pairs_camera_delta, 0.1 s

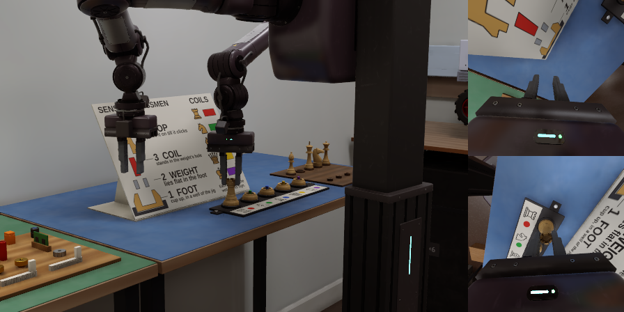R -7 60 1688, 0 98 18, -99 -3 16, 22. L -232 27 1549, 0 98 18, 96 5 -29, 28. Base. Camera 429, 0 -98 -18

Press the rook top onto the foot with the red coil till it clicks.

R: position x=+0 y=+0 z=+0 rotation rx=-0.1 ry=+0.1 rz=+0.1 grip=+13 | L: position x=+0 y=-1 z=+0 rotation rx=+0.0 ry=+0.0 rz=+0.1 | base forward=+0 left=+0 turn_left=+0.0
